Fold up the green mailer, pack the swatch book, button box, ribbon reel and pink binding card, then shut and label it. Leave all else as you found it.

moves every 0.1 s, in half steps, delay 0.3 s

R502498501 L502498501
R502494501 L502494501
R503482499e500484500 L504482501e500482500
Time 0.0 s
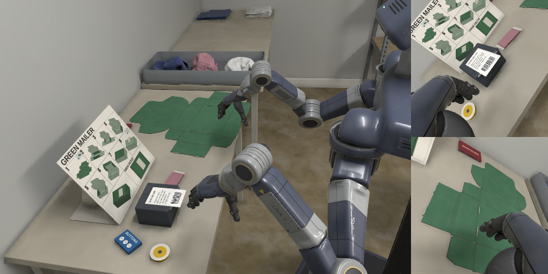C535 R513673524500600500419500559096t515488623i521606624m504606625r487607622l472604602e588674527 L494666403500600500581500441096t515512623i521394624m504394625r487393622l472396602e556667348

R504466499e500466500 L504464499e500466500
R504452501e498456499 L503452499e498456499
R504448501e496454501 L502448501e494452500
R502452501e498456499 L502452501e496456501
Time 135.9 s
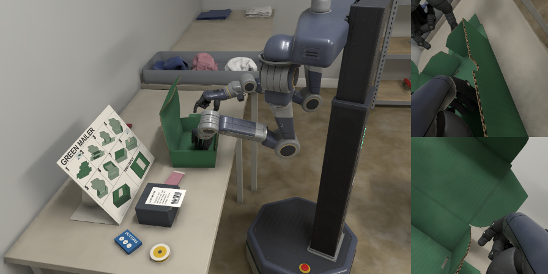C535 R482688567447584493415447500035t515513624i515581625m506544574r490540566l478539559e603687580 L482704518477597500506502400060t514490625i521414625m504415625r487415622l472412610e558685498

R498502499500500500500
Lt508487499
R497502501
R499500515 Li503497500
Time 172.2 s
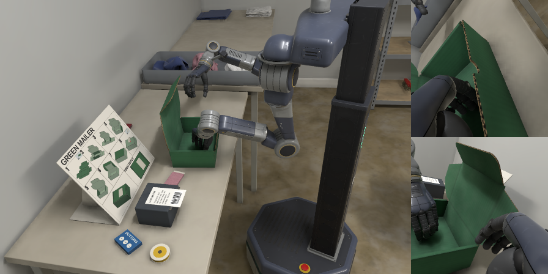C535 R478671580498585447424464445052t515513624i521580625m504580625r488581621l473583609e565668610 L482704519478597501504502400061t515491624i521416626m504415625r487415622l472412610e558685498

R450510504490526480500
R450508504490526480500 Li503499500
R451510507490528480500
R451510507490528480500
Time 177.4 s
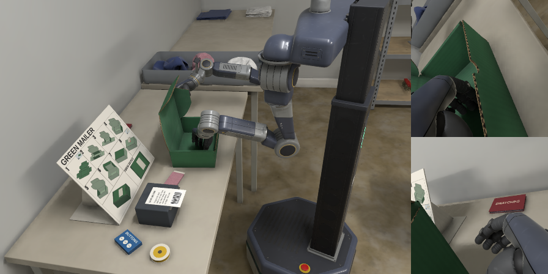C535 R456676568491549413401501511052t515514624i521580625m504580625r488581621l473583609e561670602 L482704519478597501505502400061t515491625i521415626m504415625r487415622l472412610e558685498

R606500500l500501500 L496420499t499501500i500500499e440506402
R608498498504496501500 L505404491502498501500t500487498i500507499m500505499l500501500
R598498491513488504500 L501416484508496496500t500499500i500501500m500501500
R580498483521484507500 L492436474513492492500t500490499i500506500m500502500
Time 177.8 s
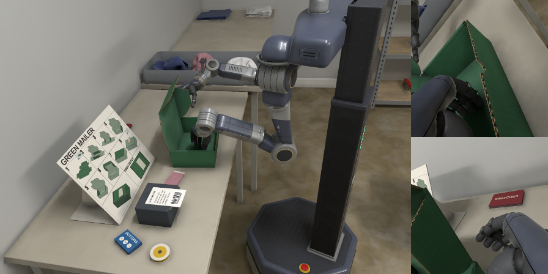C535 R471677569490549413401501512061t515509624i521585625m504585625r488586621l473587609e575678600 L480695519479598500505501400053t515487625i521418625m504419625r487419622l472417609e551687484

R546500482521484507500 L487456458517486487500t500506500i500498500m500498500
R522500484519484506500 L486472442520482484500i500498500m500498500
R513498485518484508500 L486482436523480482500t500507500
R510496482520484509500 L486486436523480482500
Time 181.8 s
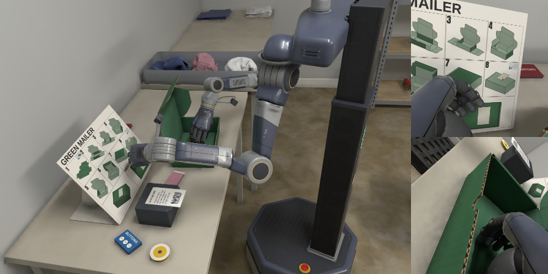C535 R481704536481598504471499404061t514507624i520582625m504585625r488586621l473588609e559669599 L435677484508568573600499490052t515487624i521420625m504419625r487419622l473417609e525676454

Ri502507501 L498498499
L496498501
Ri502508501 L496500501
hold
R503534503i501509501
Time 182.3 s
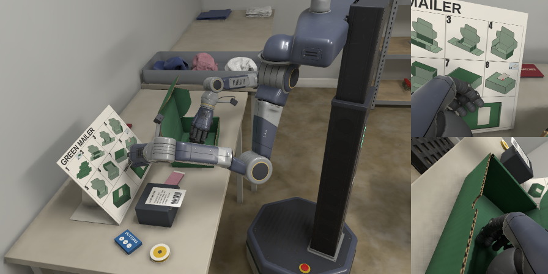C535 R481704536481598504471499404061t515508625i521583625m504585625r488586621l473588609e559669599 L434676484508568573600499490052t515487624i521420625m504419625r487419622l473417609e524676454

Rt502500500i501509500
Ri501510500 L497502514500502500500
L496502537
Ri501511500 L497502546500502500500
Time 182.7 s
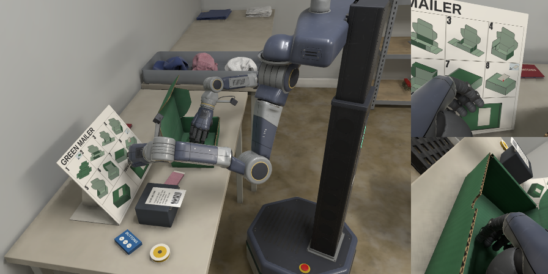C535 R481704536481598504471498404061t515508625i521583626m504585625r488586621l473588609e559670599 L434676484508568573600499490052t515487624i521420625m504419625r487419622l473417609e524676454

L503502541500502500500
Ri501512499 L517502525500502500500
L536500506503502499500
Ri501512499 L546502496504500499500
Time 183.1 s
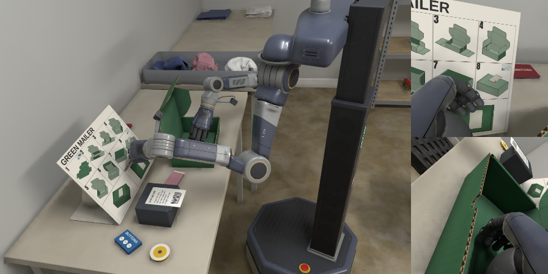C535 R481704536481598504471498404061t515509624i521583626m504585625r488586621l473588609e559670599 L434677491509568573599499489052t515487624i521420625m504419625r487419622l473417609e524677457

Rt502499500i501512499 L548504495506500500500
Ri501513500 L549510500507502498500
L546514507509502497500
L539514517511500498500
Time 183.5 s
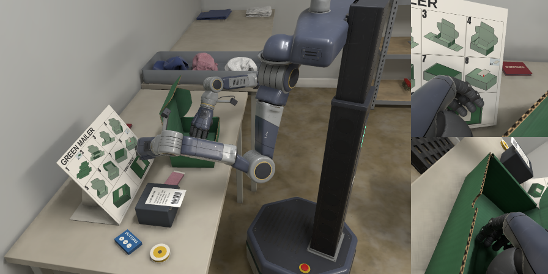C535 R481704536482598504471499404061t515509624i521584625m504585625r488586621l473588609e559669599 L442677493509566574599499488051t515486624i521420625m504419625r487419622l473417609e531681462

Rt502498500 L530510529513500498500t500505501
Ri502514499 L519502538516502497500t499506501
L506496544518502496500t500507501
Rt502498501i502515499 L491494546518500498500
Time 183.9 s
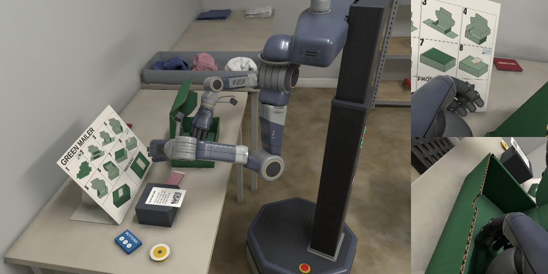C535 R481704536481598504471498404061t515509624i521584625m504585625r488586621l473588609e559670599 L452679495510560579599499488048t515483624i521420625m504419625r487419622l473417609e539685470

L480494542513500498500t502503500e497500495
Ri501515499 L472496539509500497500t503501500
Rt502498501 L465496535509500499500
Rt501501500i500504500 L461498533508498501500t505498500
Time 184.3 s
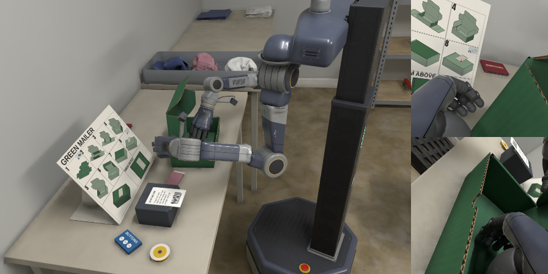C535 R481704536481598504471498404062t515509624i521587625m504585625r488586621l473588609e559669599 L452677504512549586599498487055t512490625i521420625m504419625r487419622l473417609e540685472

Rt501508500i500496501m500498500 L458502530504498499500t505496500
Rt501516499i500489501m500496500 L468504521t504495500
Rt502524498i500484501m500495499 L484502509t503494500
Rt502522498i500485501 L508500494497498501500t502493500
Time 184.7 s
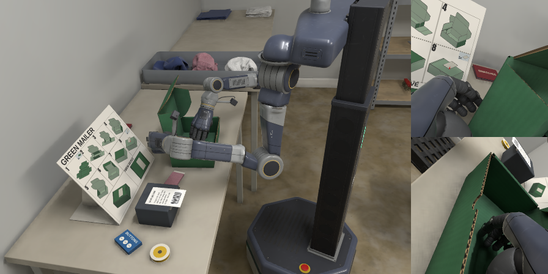C535 R481704536482598505471500404067t514508624i521595625m504585625r488586621l473588609e559669599 L444677512513544589599498487057t515492624i521420625m504419625r487419622l473417609e535684468

Rt503517499m500499500 L529500482493498502500t502492500
Rt503507500m500502501 L539498473491498501500t501493500
Rt503501500i500488500m500503500 L536496463492500499500
Rt503498500i500489500 L522498453494500500500t499496500
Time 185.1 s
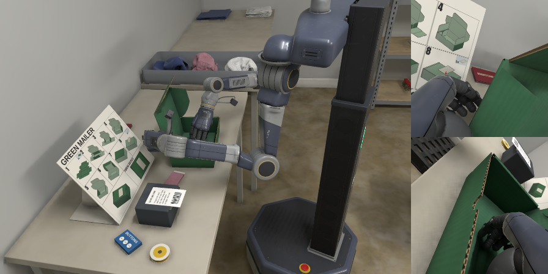C535 R481704536481598505471499404055t512517624i521594625m504580624r488586621l473588609e559670599 L444677512512545588599499487054t517489624i521420625m504419625r487419622l473417609e536685469

Rt503497501i501490501m500502500 L507500448
Rt503496501i501492501 L492500449t499499500
Rt503496501m500502500 L476500452t498503500e479488461
Rt503495501 L477500467
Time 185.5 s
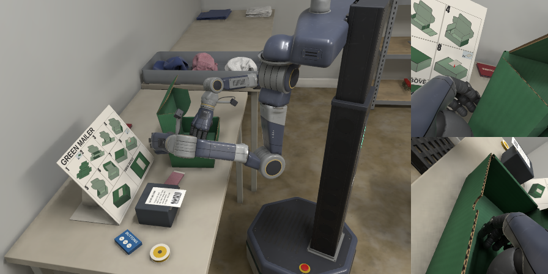C535 R481704535481598504471499404057t512516623i520592624m504583625r488586621l473588609e559670599 L450676504511550586599499488049t517484625i521420625m504419625r487419622l473417609e538685470

Ri500494501 L490502486t499503500
Rt503495501
Rt503495501
Rt503494501
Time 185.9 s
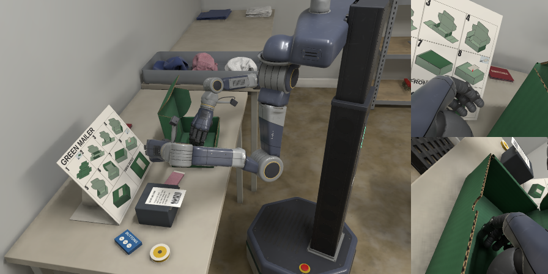C535 R481704535481598504471499404058t512515624i521592625m504585625r488586621l473588609e559670599 L447676495512550586599498488051t515486625i521420625m504419625r487419622l473417609e535683464

L499500502
hold
L501502504
hold
hold
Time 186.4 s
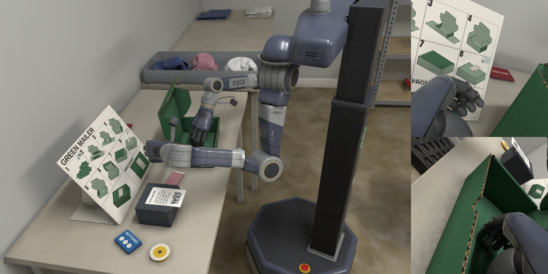C535 R481704535481598504471498404058t512515624i520591625m504585625r488586621l473588609e559670599 L447676495511550586599498488051t515486625i521420625m504419625r487419622l473417609e535683464

R503526509 L503500497t500501500i500499500l500499500
R505498510t503493501m500501501r500501500l500501500e493492508 L525496468497500501500t500510500i500491500m500491500r500491500l500494500
R505462510t503491501i501497501m500503501r500503500l500503499 L548490440494500504500t500511500i500489500m500490500r500490500l500492499
R500418506t502492500i501499500m500505500r500505500l500504499 L550486445486498510500i500492500e517506518
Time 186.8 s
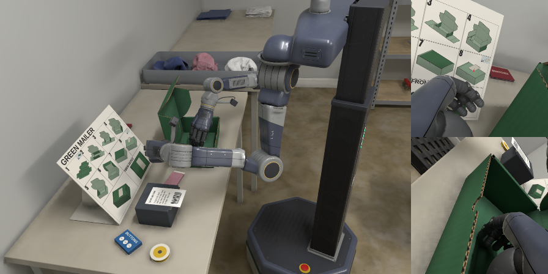C535 R481704535482598505471499404059t512514624i520592625m504585625r488586621l473588609e559670599 L448676494512550586599498487053t515487625i521419625m504419625r487418622l472416609e536683465

R503394503t501494500i500503500 L542486462480496514500l500496499e511506529
R515410507500510500500 L534490475478496514500e508506526
R523436514501520498500i500501500 L527492484478496514500
R530460518501526498500 L523492487478496516500
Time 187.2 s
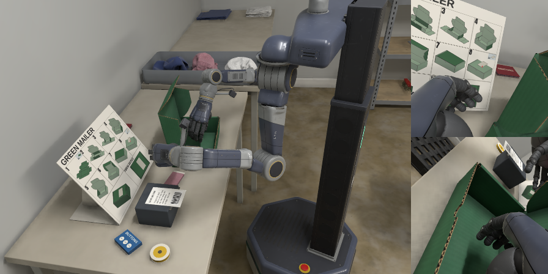C535 R481689537483598506471500404070t515505625i521590626m504590625r487590621l473592608e554664602 L456675484506558581599504490072t515497625i521409625m504410625r487409622l472408608e539685468

R535474520500530500500 L522492484475496517500
R539484524500532500500 L524492485473496518500e511506529
R537486529499534497500 L524494485473494518500e513506536
R528488535497536497500 L524496485473494518500e516504535
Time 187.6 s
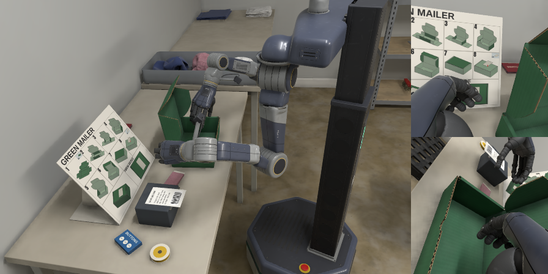C535 R487679541485598509453501412073t515503625i521591626m504590625r487591621l473592608e556665604 L461673479495572569599514492073t515497625i521409625m504410625r487409622l472407608e542686473

R523492539497536497500 L524496485473494518500e516504535
R517494544495534496500 L522494484473496518500
R511496548491534497500 L522492484473496518500
R506498551491534497500 L522492484475494519500
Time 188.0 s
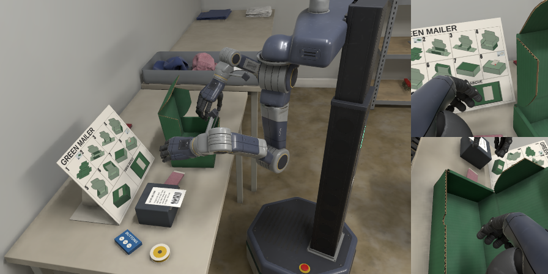C535 R494676548489599510431500428073t515503625i521591626m504590625r487591621l473592608e563669605 L465673475481583552596527492073t515497625i521409625m504410625r487409622l472407608e545687481

R502500551489534494500 L523494487475494519500
R497498552489534494500 L523494487473494518500
R497498554489534494500 L524494485473494518500
R498500556489534496500 L522496484472494520500
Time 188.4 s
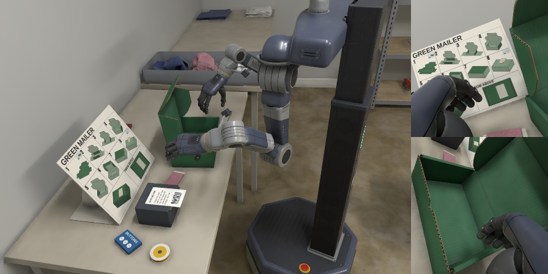C535 R495676559494600505414498449073t515503625i521591626m504590625r487591621l473592608e569673606 L469672471467588533592539490073t515497625i521409625m504410625r487409622l472407608e550687489

R498500556489532496500 L520498486475494519500e533488547
R495500553489530496500 L511498491484498509500e523492525
R490500549491530495500 L505500497495500503500e506496506
R483502543493528496500
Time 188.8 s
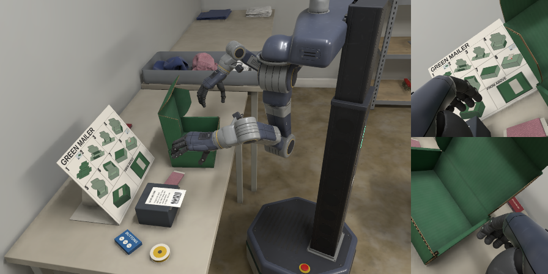C535 R494676573499600495403497476073t515503625i521591626m504590625r487591621l473592608e573675606 L474671466452587511586549484073t515497625i521409625m504410625r487409622l472407608e556685501

R478502541492526497500
R463504547492526497500
R445506551492526497500
R428506545496522499500
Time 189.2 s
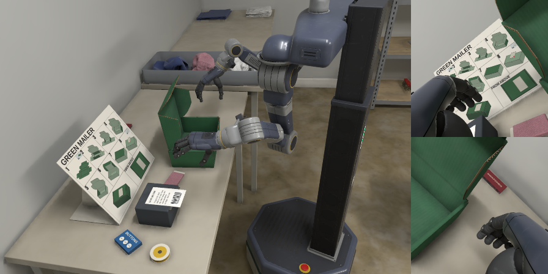C535 R490676581500599489400499495073t515503625i521591626m504590625r487591621l473592608e574675607 L474671466452587510585550484073t515497625i521409625m504410625r487409622l472407608e557685502

R415504539499518502500e450462517
R407502532499516502500
R406504528499514502500
R406506529501512503500
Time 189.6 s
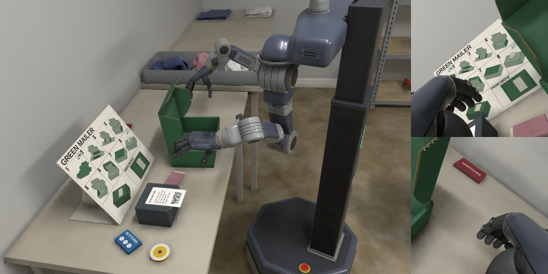C535 R472678593499599485401501514073t515503625i521591626m504590625r487591621l473592608e565668610 L474671466452587510585549484073t515497625i521409625m504410625r487409622l472407608e557685502

R404508533501512503500
R404510535501514503500
R409510533501512503500
R442504521501508503500
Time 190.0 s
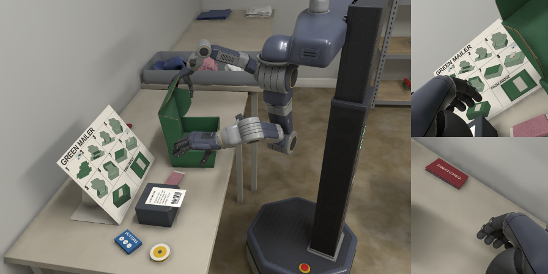C535 R453679599498599485403502522073t515503625i521591626m504590625r487591621l473592608e552657609 L474671466452587510585550484073t515497625i521409625m504410625r487409622l472407608e557685501

R481500506
hold
hold
hold
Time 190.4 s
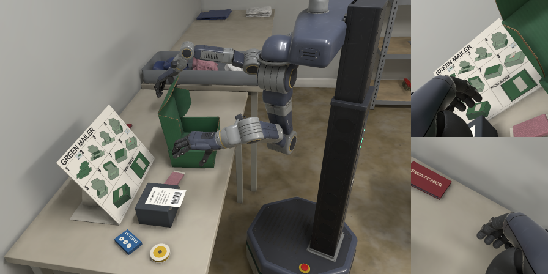C535 R439681604497599485404501529073t515503625i521591626m504590625r487591621l473592608e543648606 L473671466452587510585549484073t515497625i521409625m504410625r487409622l472407608e557685501

hold
R503498499
R506496500 L503498499
hold
hold
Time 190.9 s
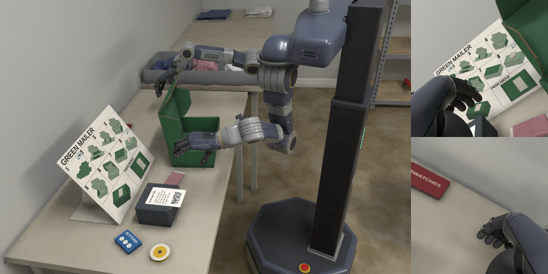C535 R440681604497599486404501529073t515503625i521591626m504590625r487591621l473592608e543649606 L473671466452587510585549484073t515497625i521409625m504410625r487409622l472407608e557685501

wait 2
R504498501 B500500501
R505498504 B500500502
R508498507 B501499504
R510498508500502500500 B501499505
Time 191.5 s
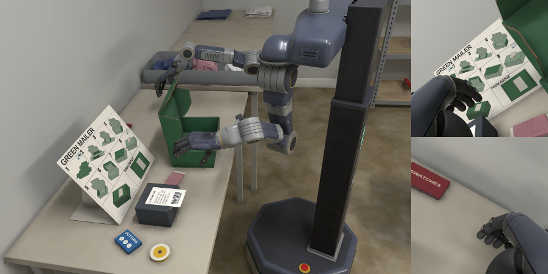C535 R440681604496599486404501529073t515503625i521591626m504590625r487591621l473592608e543649606 L474671466452587510585549484073t515497625i521409625m504410625r487409622l472407608e557685501

R509498510500504500500 B501499506
R513498511 B502499507
R515498513500502500500 B502498509
R516500516500504500500 B502498510
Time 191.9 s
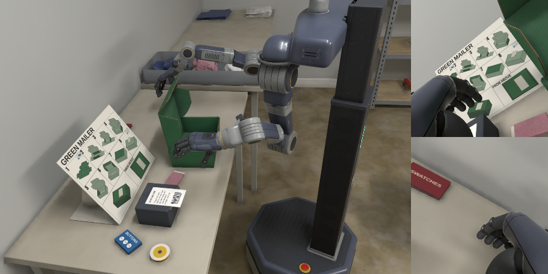C535 R440680604497599486404501528073t515503625i521591626m504590625r487591621l473592608e543650607 L474671465452587510586549485073t515497625i521409625m504410625r487409622l472407608e557685501

R518500516500506500500 B502498511
R519498519500506500500 B503498512
R520498522500504500500 B503498513
R520500522500504500500e516506516 B503498514
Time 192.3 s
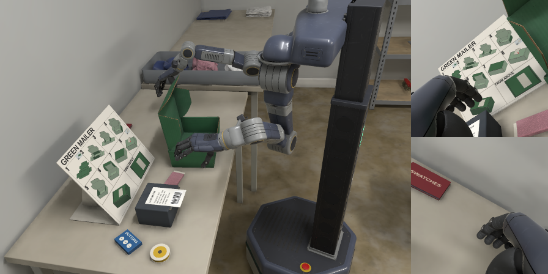C535 R440680604496599486404501528073t515503625i521591626m504590625r487591621l473592608e543652609 L475671463451587508586549487073t515497625i521409625m504410625r487409622l472407608e557685501

R521500524500506500500 B503497515
R525498525500508500500 B503497516
R526498528500508500500 B504497517
R526498528500506500500 B504497518
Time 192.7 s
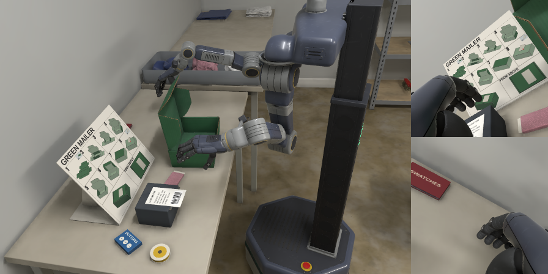C535 R440680604496599486404501528073t515503625i521591626m504590625r487591621l473592608e542654611 L477671459451587506586549491073t515497625i521409625m504410625r487409622l472407608e558685502

R526500528500506500500 B504497519
R528498529500508500500 B504496520
R532498532501508498500 B504496520
R533498534500508500500 B505496521
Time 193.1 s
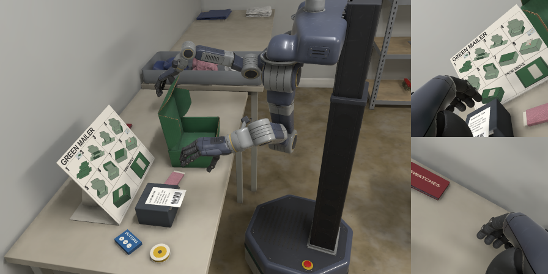C535 R440681604496599486404500528073t515503625i521591626m504590625r487591621l473592608e540658613 L480671455451587504587549496073t515497625i521409625m504410625r487409622l472407608e558685502

R533500534500508500500 B505496522
R531500534500510500500 B505496522
R533500534500510500500 B505497522
R533498534500508500500 B505496523
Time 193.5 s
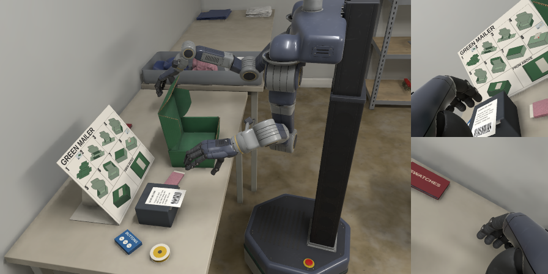C535 R440680604496599486404500528073t515503625i521591626m504590625r487591621l473592608e539662615 L484671450450587500587549502073t515497625i521409625m504410625r487409622l472407608e558685502

R533498534501508498500 B505496524
R534500537501510498500e524510517 B505496524
R534500537500510500500 B505496524
R536498537500510500500 B505496524
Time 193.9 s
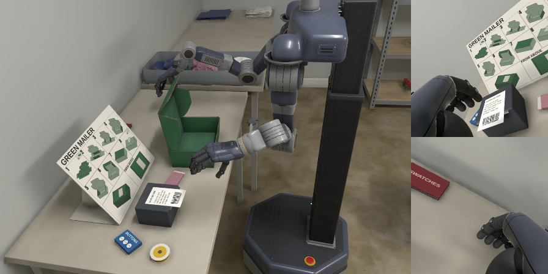C535 R440680604496599486404500528073t515503625i521591626m504590625r487591621l473592608e536665616 L488671446451587497587549507073t515497625i521409625m504410625r487409622l472407608e559685503

R536498537500510500500 B505496524
R534498537500508500500 B505495524
R534500537501508498500 B505495524
R534500537501510498500 B505496524
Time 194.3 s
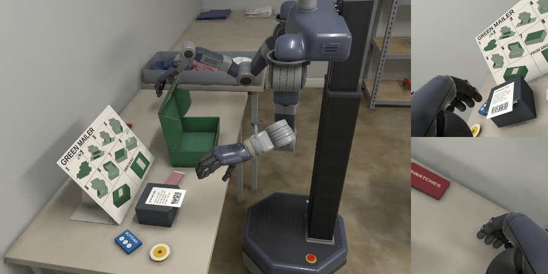C535 R440680604496599486404500529073t515503625i521591626m504590625r487591621l473592608e534669617 L493671441451587493586549514073t515497625i521409625m504410625r487409622l472407608e559685503

R534498537500510500500 B505496524
R535498535500510500500 B505496523
R533500534500508500500 B505496523
R533500534500508500500 B505496523
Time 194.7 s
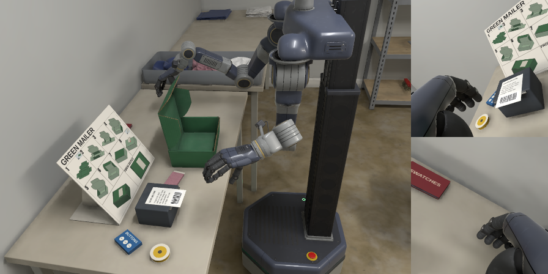C535 R440680604496599486404500528073t515503625i521591626m504590625r487591621l473592608e532672617 L499671436452587489584549521073t515497625i521409625m504410625r487409622l472407608e560685504

R532498536500510500500 B505496523
R531498534500508500500 B505496522
R530498531501508498500 B504496521
R530500531501508498500 B504497520
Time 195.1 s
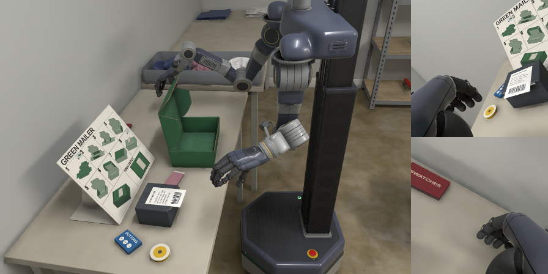C535 R440680604496599486404500528073t515503625i521591626m504590625r487591621l473592608e530675615 L503671433452587486583550526073t515497625i521409625m504410625r487409622l472407608e560685504

R530500531500508500500 B504497520
R526498528500508500500 B504497519
R525498527500508500500 B504497518
R525500527500506500500 B504497517
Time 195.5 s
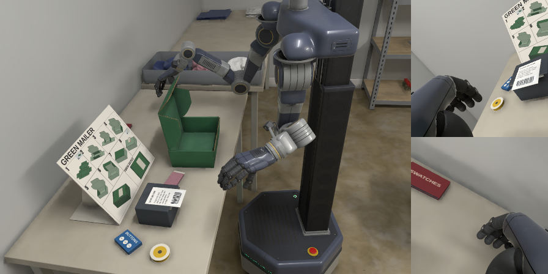C535 R440681604497599486404501528073t515503625i521591626m504590625r487591621l473592608e528677614 L509670430453587483581550532073t515497625i521409625m504410625r487409622l472407608e560685504

R525500525500506500500 B504497516
R524498523500506500500 B503497516
R520498522500506500500e513504506 B503497515
R520498522500506500500 B503497513
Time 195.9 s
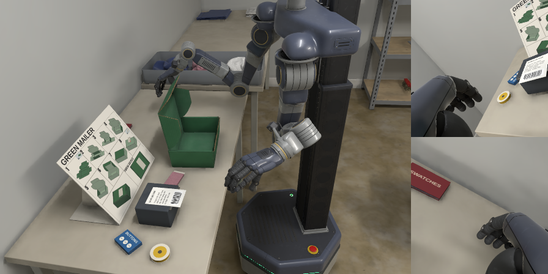C535 R440681604496599486404501528073t515503625i521591626m504590625r487591621l473592608e527679612 L513671427455587480579549536073t515497625i521409625m504410625r487409622l472407608e560685505

R519498519 B503498512
R516500516501504498500 B502498511
R514500515 B502498510
R515498513500504500500 B502499509
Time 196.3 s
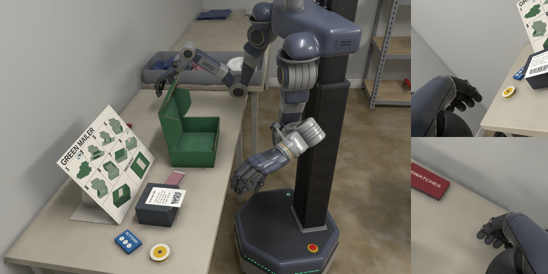C535 R440680604496599486404500528073t515503625i521591626m504590625r487591621l473592608e526681611 L517671426455587478577550540073t515497625i521409625m504410625r487409622l472407608e560685505

R513498513 B501499508
R509498510500502500500 B501499506
R508498507500502500500 B501499505
R506500506 B501499504
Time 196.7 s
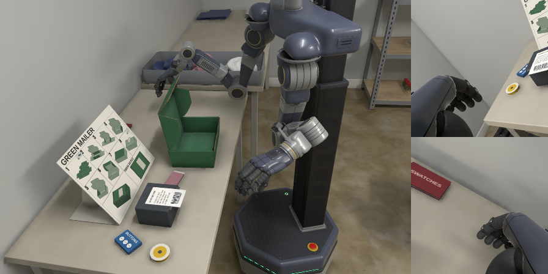C535 R440680604497599486404501528073t515503625i521591626m504590625r487591621l473592608e525681610 L519670425456587477576550542073t515497625i521409625m504410625r487409622l472407608e561685505

R505500504
B500500501
hold
hold
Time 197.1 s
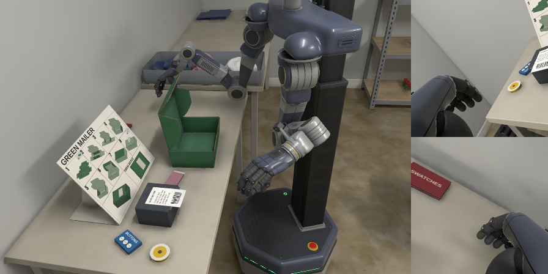C535 R440681604497599486404501528073t515503625i521591626m504590625r487591621l473592608e524682610 L520671424457587476575549543073t515497625i521409625m504410625r487409622l472407608e561685505

hold
R495498496t500499500i500502500m500502500r500502500l500502499
R467498478500498500500t500490500i500510500m500510500r500509500l499508496
R436498459500496500500t500485498i500515498m500516500r500513500l499511495
